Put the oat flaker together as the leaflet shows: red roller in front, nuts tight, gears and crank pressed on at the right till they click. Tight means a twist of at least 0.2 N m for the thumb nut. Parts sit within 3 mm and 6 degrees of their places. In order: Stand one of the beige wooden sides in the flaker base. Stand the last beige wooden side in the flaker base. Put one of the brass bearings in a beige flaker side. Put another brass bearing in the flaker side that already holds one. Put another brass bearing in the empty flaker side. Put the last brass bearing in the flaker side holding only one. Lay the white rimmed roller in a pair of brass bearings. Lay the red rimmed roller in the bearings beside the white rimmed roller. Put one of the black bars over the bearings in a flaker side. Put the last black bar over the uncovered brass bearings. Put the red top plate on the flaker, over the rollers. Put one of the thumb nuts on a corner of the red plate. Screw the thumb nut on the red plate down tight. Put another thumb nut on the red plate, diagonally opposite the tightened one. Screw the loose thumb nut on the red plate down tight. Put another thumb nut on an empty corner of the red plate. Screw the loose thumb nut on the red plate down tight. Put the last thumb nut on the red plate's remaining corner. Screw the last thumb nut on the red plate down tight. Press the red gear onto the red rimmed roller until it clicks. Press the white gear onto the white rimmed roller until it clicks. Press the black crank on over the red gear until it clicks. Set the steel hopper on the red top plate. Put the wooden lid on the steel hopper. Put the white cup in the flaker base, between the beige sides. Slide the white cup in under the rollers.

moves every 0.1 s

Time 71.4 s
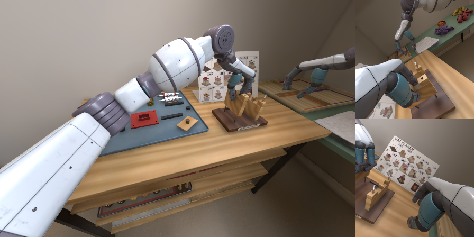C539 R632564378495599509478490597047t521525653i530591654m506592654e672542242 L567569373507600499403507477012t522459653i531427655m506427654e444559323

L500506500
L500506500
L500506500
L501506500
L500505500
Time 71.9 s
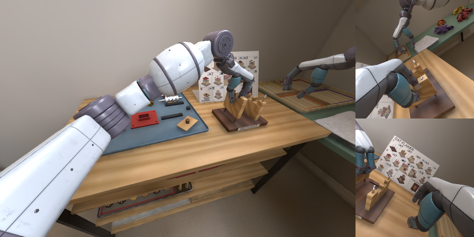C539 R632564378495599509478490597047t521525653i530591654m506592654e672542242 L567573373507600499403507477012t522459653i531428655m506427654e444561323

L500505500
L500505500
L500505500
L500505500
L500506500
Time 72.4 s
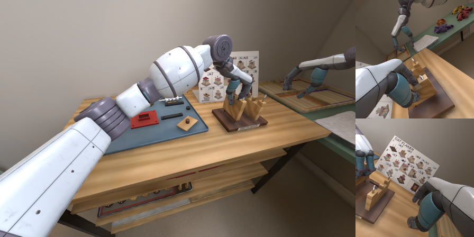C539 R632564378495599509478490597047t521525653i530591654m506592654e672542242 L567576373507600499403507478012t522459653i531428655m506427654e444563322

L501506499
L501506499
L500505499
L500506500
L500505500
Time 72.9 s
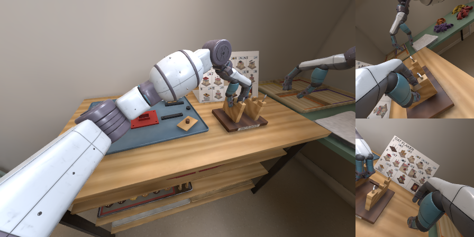C539 R632564378495599509478490597047t521525653i530591654m506592654e672542242 L567579373507600499403507478012t522459653i531428655m506427654e443565322

L500505500
L499504500
L499504500
L500503500
L500502500
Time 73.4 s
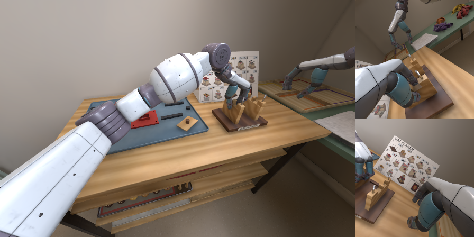C539 R632564378495599509478490597047t521525653i530591654m506592654e672542242 L567581373507600499403507478012t522459653i531428655m506427654e443567322

L500502500
L500503499
L500504499
hold
L500500500
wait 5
Lt504473490i498520492m501508497
Lt502490497i499508497m500503499
Lt500501500i501500500m499500500
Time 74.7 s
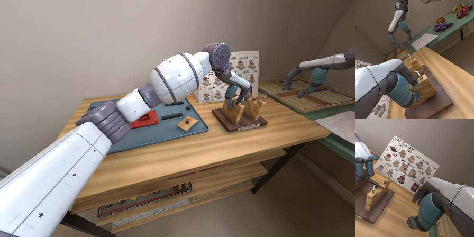C539 R632564378495599509478490597047t521525653i530591654m506592654e672542242 L567581373507600499403507478012t522460653i531427655m506427654e443567322

Li501499500m500499500
hold
L499501500t501500500i500499500m500499500
Lt500502500i500498500m500497500
Lt500506500i499493500m500493500
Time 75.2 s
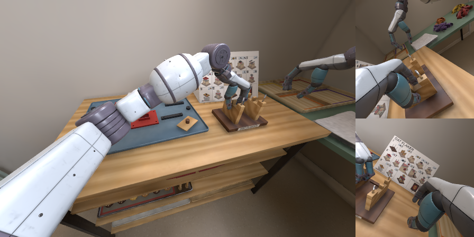C539 R632564378495599509478490597047t521525653i530591654m506592654e672542242 L567581373507600499403507478019t522463653i532424655m506424655e443567322

Lt500509499i499489499m500489499
Lt500509500i499488500m500489500
Lt500508500i499491500m500491500
hold
Lt500502500
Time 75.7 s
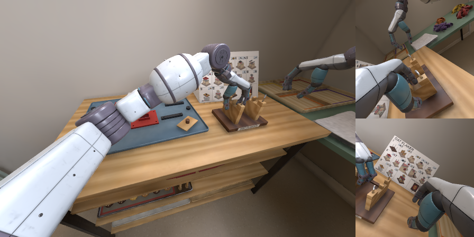C539 R632564378495599509478490597047t521525653i530591654m506592654e672542242 L567581373507600499403507478044t522474653i530410655m506410654e443567322

hold
L500499500
L500493500
L500486500
L499477500
L499469499
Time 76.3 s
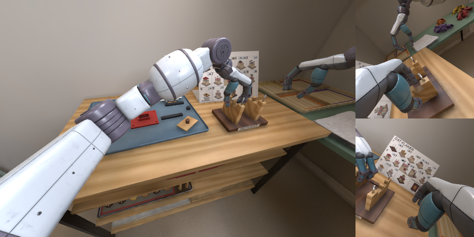C539 R632564378495599509478490597047t521525653i530591654m506592654e672542242 L566576373507600499403507478044t522474653i530410655m506410654e443564322

L500461499
L500457500
L499463501500499501500e504473503
L497472501500496501500
L485480499500492502500
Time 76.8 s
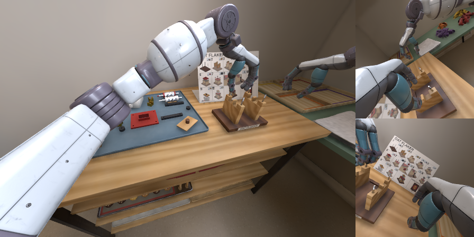C539 R632564378495599509479490597047t521525653i530591654m506592654e672542242 L566557373506600500403506475044t522474653i530410655m506410654e445552324

L474485498500490502500
L478490499500493502500
L490497500500497501500
hold
hold
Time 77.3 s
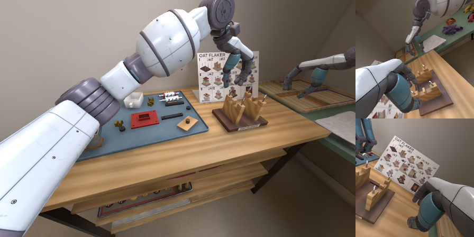C539 R632564378495599509479490597047t521525653i530591654m506592654e672542242 L558552373504600500406504466044t522474653i530410655m506410654e439549324

hold
hold
L499499499
hold
L500500500
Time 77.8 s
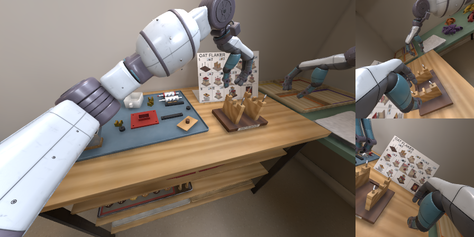C539 R632564378495599509478490597047t521525653i530591654m506592654e672542242 L558552373504600500406504466044t522474653i530410655m506410654e439549324

hold
hold
L477495497499495501500
L456491495499490502500e461494495
L445491494500487503500
L447496494500487503500
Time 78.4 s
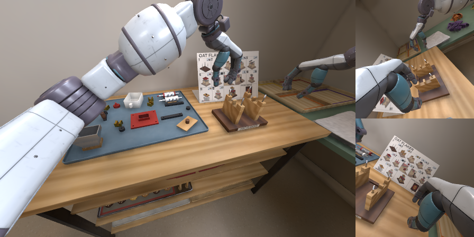C539 R632564378494599509478490597047t521525653i530591654m506592654e673542242 L544550371501600500411501455044t522474653i530410655m506410654e426548322

L451499497499487502500
L453501500499487501500
L454502499499486501500e460501487
L453503497499486501500
L453503496500486501500
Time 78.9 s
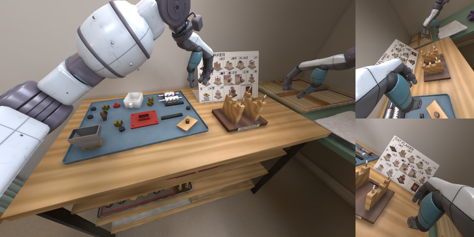C539 R632564378494599509478490597047t521525653i530591654m506592654e672542242 L518550369500600500425500434044t522474653i530410655m506410654e405549315

L454505495500487500500
L456505496500487500500
L458506498499486501500e468500483
L459507499499486501500
L459509499500486501500
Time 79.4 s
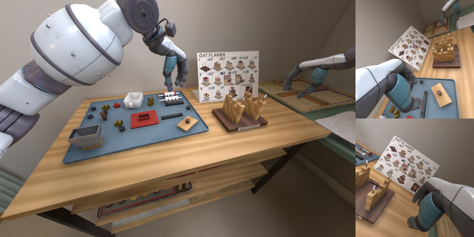C539 R632564378495599509478490597047t521525653i530591654m506592654e672542242 L495553368500600500444500417044t522474653i530410655m506410654e386551306

L458509498500486500500
L456510497500486500500
L456510497499487501500e471502477
L457510498499487501500
L458510498500486501500
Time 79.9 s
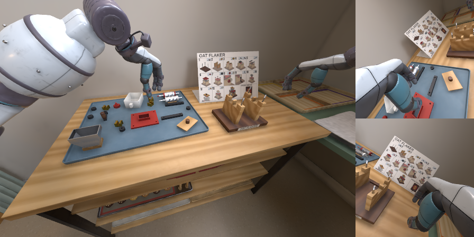C539 R632564378495599509478490597047t521525653i530591654m506592654e672542242 L472559366500600500466500406044t522474653i530410655m506410654e371554294

L458511498500486500500
L457509497500487500500e475501475
L456509496500488501500
L456511496500489501500
L457515496499490500500
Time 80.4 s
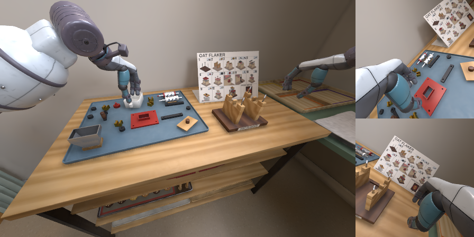C539 R632564378495599509478490597047t521525653i530591654m506592654e672542242 L449564364500600500489500401044t522474653i530410655m506410654e358556280

L458518497499491500500
L459519496500491501500e479503470
L464517496500492501500
L470513496500493500500
L479509497500495500500
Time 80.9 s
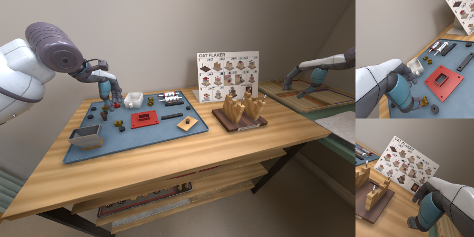C539 R632564378495599509478490597047t521525653i530591654m506592654e672542242 L429573362500600500505500400044t522474653i530410655m506410654e348559266

L487507498500497501500
L494504500
L498501500500499500500
hold
hold
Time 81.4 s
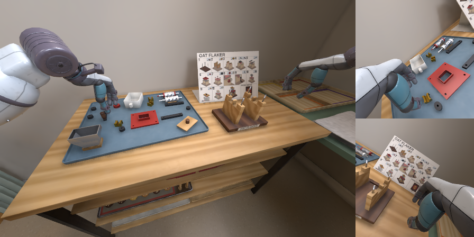C539 R632564378495599509478490597047t521525653i530591654m506592654e672542242 L425575362500600500508500400044t522474653i530410655m506410654e347559263

hold
hold
L501500501
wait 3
Lt500501500i500498500m500501500
Lt500510502i498488502m500510496
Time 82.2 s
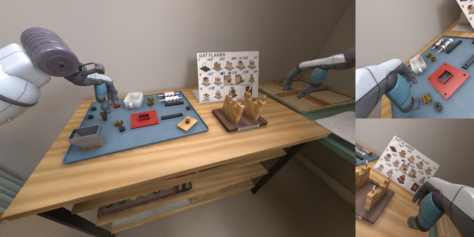C539 R632564378495599509478490597047t521525653i530591654m506592654e672542242 L426575362500600500508500400045t522474653i530409655m506410654e347559263

Lt499523502i495475502m501526475
Lt500530500i493467498m502533452
Lt501529497i494477497m503523447
Lt500519497i496486496m502509466
Lt500510498i498494498m501502489
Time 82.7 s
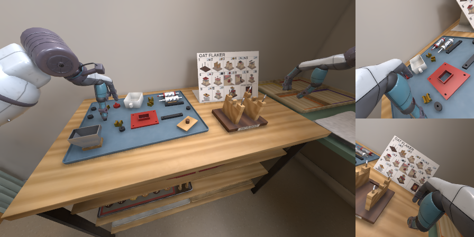C539 R632564378495599509478490597047t521525653i530591654m506592654e672542242 L426575362500600500508500400082t521512652i522373654m509446595e347559263

Lm500500496
hold
L500501500t500497501i500502501
L500502500i500504501
L501505500t500488503i500512503m500500497
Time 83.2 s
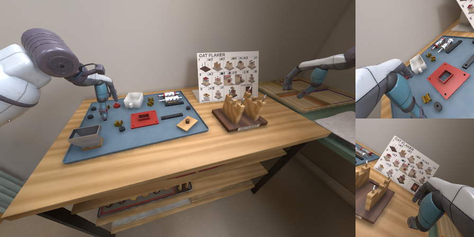C539 R632564378495599509478490597047t521525653i530591654m506592654e672542242 L426575362500600500508500400080t521511653i522376654m508445593e347559263

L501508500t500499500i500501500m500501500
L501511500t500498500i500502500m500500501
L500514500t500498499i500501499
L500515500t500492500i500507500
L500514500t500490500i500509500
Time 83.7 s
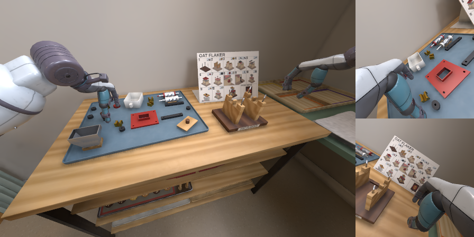C539 R632564378495599509478490597047t521525653i530591654m506592654e672542242 L426582362500600500508500400067t522502653i522384655m508445593e346562262

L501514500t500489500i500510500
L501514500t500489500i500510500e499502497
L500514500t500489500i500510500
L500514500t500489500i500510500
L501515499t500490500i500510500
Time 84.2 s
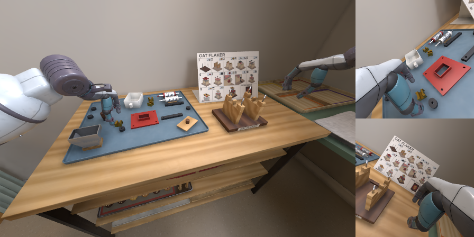C539 R632564378495599509478490597047t521525653i530591654m506592654e672542242 L426589362500600500508500400042t522485653i522400655m508445593e346564260

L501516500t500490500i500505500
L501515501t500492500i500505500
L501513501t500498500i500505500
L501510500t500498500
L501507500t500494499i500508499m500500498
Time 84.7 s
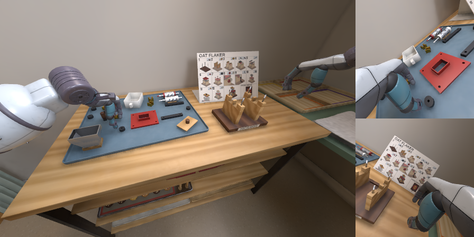C539 R632564378495599509478490597047t521525653i530591654m506592654e672542242 L427596362500600500508500400030t521477653i522408655m508445593e346567259

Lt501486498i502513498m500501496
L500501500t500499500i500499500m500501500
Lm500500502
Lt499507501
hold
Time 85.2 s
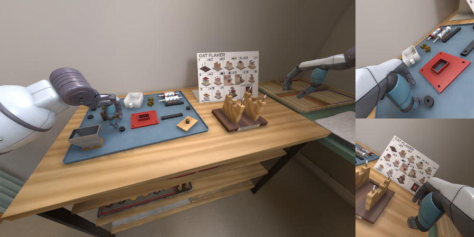C539 R632564378495599509478490597047t521525653i530591654m506592654e672542242 L427596362500600500508500400028t521475653i522409655m509446593e346568259

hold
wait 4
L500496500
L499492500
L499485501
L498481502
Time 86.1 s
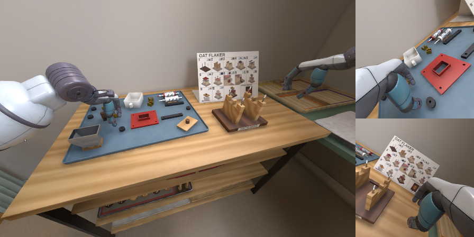C539 R632564378495599509478490597047t521525653i530591654m506592654e672542242 L426592362500600500508500400028t521475653i522409655m509446593e346567259

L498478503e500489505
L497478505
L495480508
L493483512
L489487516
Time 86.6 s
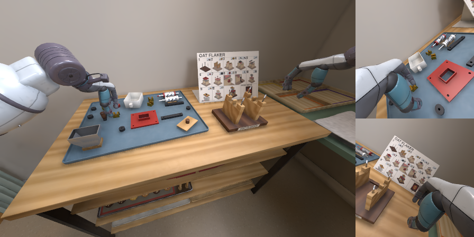C539 R632564378495599509479490597047t521525653i530591654m506592654e672542242 L424581367500600500508500400028t521475653i522409655m509446593e347562262

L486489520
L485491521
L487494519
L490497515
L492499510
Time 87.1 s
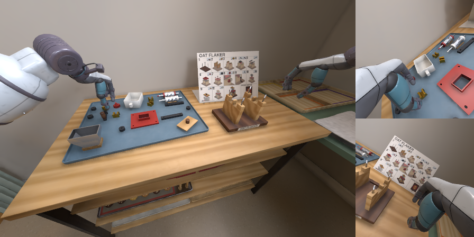C539 R632564378495599509479490597047t521525653i530591654m506592654e672542242 L418578375500600499508499400028t521475653i522409655m509446593e349561266

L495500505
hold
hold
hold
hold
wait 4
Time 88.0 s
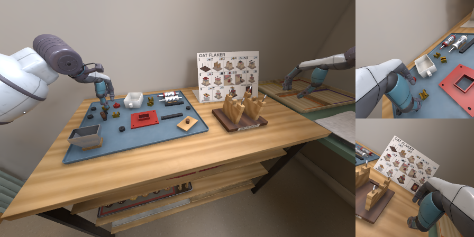C539 R632564378495599509478490597047t521525653i530591654m506592654e672542242 L416578377500600500508500400028t521475653i522409655m509446593e349561266

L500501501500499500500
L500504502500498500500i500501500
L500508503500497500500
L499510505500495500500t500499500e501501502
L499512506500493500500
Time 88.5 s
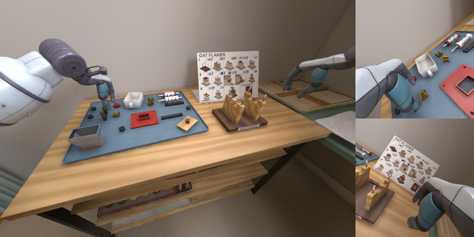C539 R632564378495599509479490597047t521525653i530591654m506592654e672542242 L416581378500600500514500401027t521475653i522409655m509446593e349562267

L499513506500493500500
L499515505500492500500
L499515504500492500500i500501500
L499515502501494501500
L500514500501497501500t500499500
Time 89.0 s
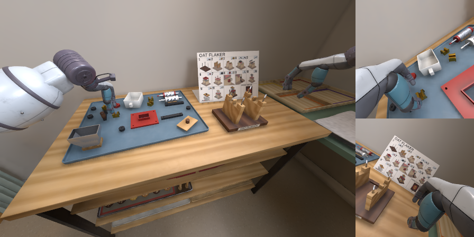C539 R632564378495599509478490597047t521525653i530591654m506592654e672542242 L415589380500600500526500403026t521474653i522410655m509446593e351565268

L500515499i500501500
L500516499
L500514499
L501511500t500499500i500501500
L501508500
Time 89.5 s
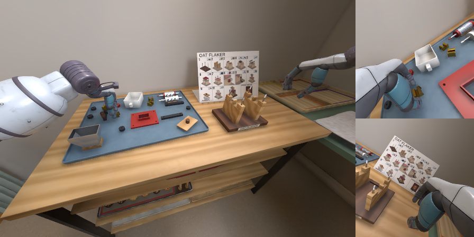C539 R632563378495599509478490597047t521525653i530591654m506592654e672542242 L416596380500600500526500404025t521473653i522411655m509446593e351568267

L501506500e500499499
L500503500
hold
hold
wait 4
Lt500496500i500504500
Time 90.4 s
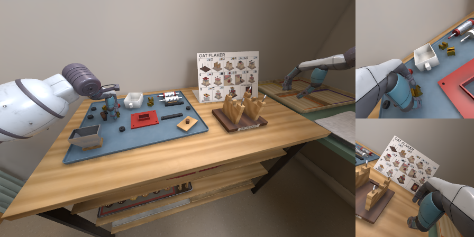C539 R632564378495599509478490597047t521525653i530591654m506592654e672542242 L416598380500600500526500404024t521473653i522411655m509446593e351568267

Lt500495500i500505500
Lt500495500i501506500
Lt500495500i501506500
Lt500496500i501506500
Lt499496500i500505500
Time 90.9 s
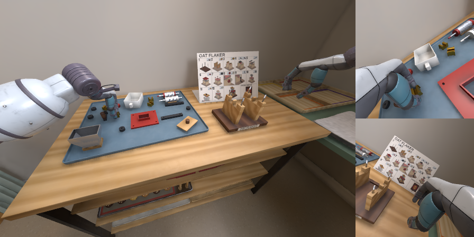C539 R632564378495599509479490597047t521525653i530591654m506592654e672542242 L416598380500600500526500404013t522466653i523419655m509446593e351568267

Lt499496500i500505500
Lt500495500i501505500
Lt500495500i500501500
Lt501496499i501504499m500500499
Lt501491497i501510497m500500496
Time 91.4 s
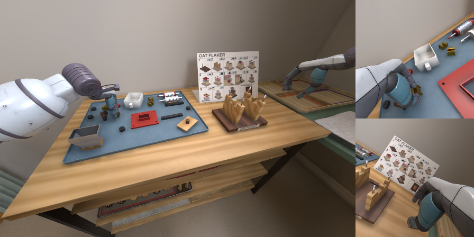C539 R632564378495599509479490597047t521525653i530591654m506592654e672542242 L416598380500600500526500404008t521462654i524422655m509446593e351568267

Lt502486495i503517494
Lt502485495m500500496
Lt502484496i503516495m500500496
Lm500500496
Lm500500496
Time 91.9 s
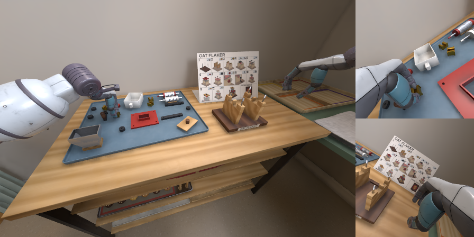C539 R632564378495599509478490597047t521525653i530591654m506592654e672542242 L416598380500600500526500404006t521461653i525425655m509445586e351568267

Lm500500496
hold
Lt501488496i501512496m500500496
Lt500494498i500507498
Lm500499497
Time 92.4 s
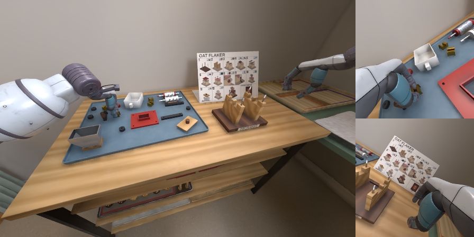C539 R632564378495599509478490597047t521525653i530591654m506592654e672542242 L416598380500600500526500404002t522458652i524427654m509445581e351568267

L500496500m500499498
L499490500t501495499i501506499
L500482500
L501474500
L503468501500501500500t501493498i501507497
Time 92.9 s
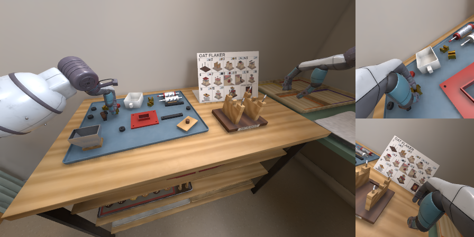C539 R632564378495599509478490597047t521525653i530591654m506592654e672542242 L416591380500600500526500403003t521459653i524427655m509444579e351566268

L505465501499504500500t501491498i501509497e502485509
L511467501499508500500t501489497i501510496
L519470501500511500500t502488496i502512496
L528474501500513500500t501487496i502513496
L535476501500513500500t501486496i502514495
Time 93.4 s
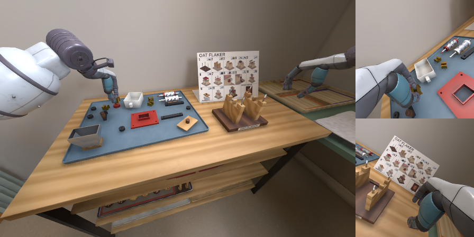C539 R632563378495599509478490597047t521525653i530591654m506592654e672542242 L424574381500600500511500401002t522458652i524427654m509444579e354560274

L541477502500513499500e516491521
L546478501500513499500
L549479500500513500500
L551483499500514500500
L552486500500514500500e524493526
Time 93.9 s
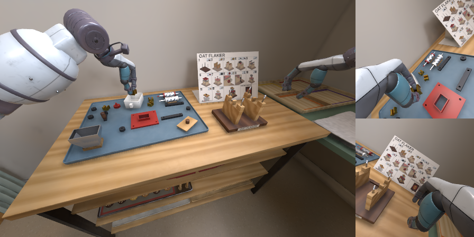C539 R632564378495599509478490597047t521525653i530591654m506592654e672542242 L448564381500600500487500401002t521458652i524427654m509444579e364557287

L549488501500513499500
L547489500499513499500
L544492500500513499500
L544494499500513500500e523497519
L544496498500513500500
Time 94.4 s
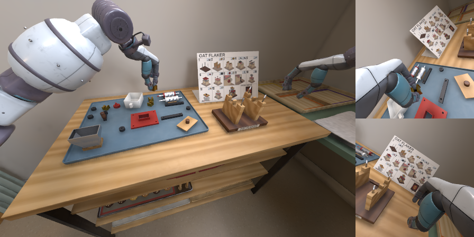C539 R632564378495599509479490597047t521525653i530591654m506592654e672542242 L473559381500600499463499407002t521458652i524427654m509444579e377554299

L545496497500513499500
L545496497500512499500
L545496496500512499500e526496517
L546497496500512500500
L546497498500512500500
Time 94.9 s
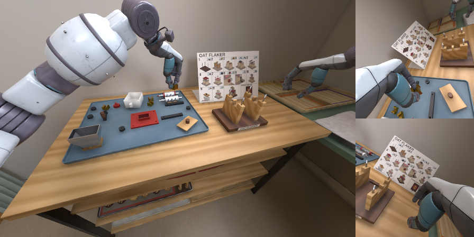C539 R632564378495599509479490597047t521525653i530591654m506592654e672542242 L497557380499600499443499418002t521458652i524427654m509444579e392552309

L547497499500513499500
L548497500501513499500
L549497500501512499500e536495515
L548497499500512500500
L545496499500512500500
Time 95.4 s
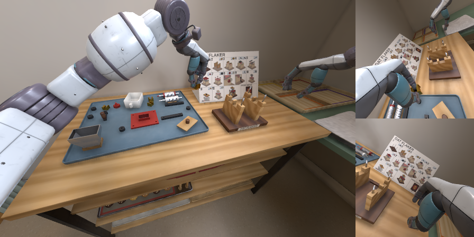C539 R632564378495599509479490597047t521525653i530591654m506592654e672542242 L522556380499600499426499433002t521458652i524427654m509444579e411551317

L545497498500513499500
L545498499501513499500
L545498500501512500500e538494509
L545497502500512500500
L545497503500512499500
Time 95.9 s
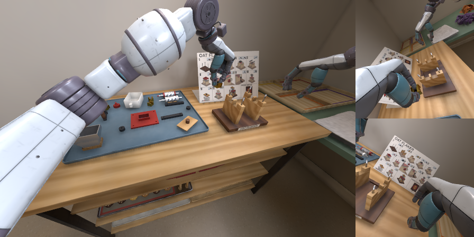C539 R632564378495599509478490597047t521525653i530591654m506592654e672542242 L546554380499600499412499452002t521458652i524427654m509444579e432548323

L545500504501512499500
L546502505501509500500e542490503
L549503506500505500500e539476501
L551505507e535465498
L550506508501501499500e535461496
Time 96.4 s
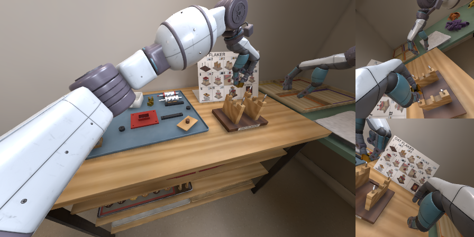C539 R632564378495599509479490597047t521525653i530591654m506592654e672542242 L571555383499600499407498465002t521458652i524427654m509444579e454538324

L545508507501501499500e535467495
L539511507501501499500e533475494
L530515505e525483495
L520517503e514489496
L510518501501500499500
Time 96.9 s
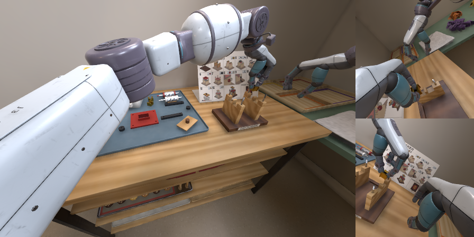C539 R632564378495599509478490597047t521525653i530591654m506592654e672542242 L590562385499600499406499466002t521458652i524427654m509444579e470526321

L504515502e501502500
L502512501
hold
hold
L500499500
